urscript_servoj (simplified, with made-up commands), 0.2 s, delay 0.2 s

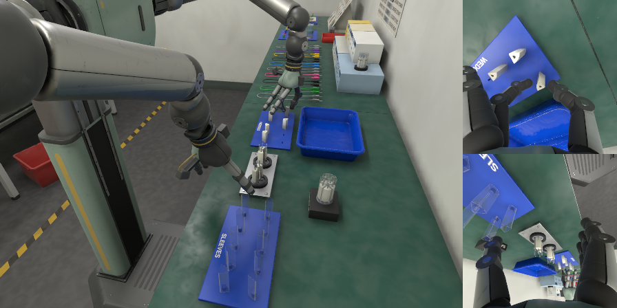R joints 108 52 -125 137 -46 -14 14, 398 -132 104, 17 33 -93, -89 46 0, 126, tips 0 -75 145, 23 74 147, 0 74 147, -23 74 147. L joints 100 57 -121 94 -67 7 -5, 510 385 49, -4 -5 -100, 66 75 -6, 25, tips 0 22 145, 23 -100 131, 0 -20 147, -23 -102 129. Torso joints 733. Base. Camera 560 -671 568, -21 79 -58, 97 24 -3
right: servoj([1.8830, 0.9016, -2.1839, 2.3933, -0.8062, -0.2358, 0.2506])
right: rq_move(0)
right: set_thumb([0.000, -0.075, 0.145])
right: set_index([0.023, 0.074, 0.147])
right: set_middle([0.000, 0.074, 0.147])
right: set_ring([-0.023, 0.074, 0.147])
left: servoj([1.7431, 0.9952, -2.1139, 1.6382, -1.1684, 0.1271, -0.0920])
left: rq_move(205)
left: set_thumb([0.000, 0.022, 0.145])
left: set_index([0.023, -0.100, 0.131])
left: set_middle([0.000, -0.020, 0.147])
left: set_ring([-0.023, -0.102, 0.129])
set_torso([0.733])
set_base([0.000, 0.000, 0.0000])

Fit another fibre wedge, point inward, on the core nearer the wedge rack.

left: rq_move(239)
left: set_thumb([0.000, 0.014, 0.145])
left: set_index([0.023, -0.103, 0.128])
left: set_middle([0.000, -0.011, 0.147])
left: set_ring([-0.023, -0.102, 0.130])
set_base([0.000, 0.000, -0.0005])
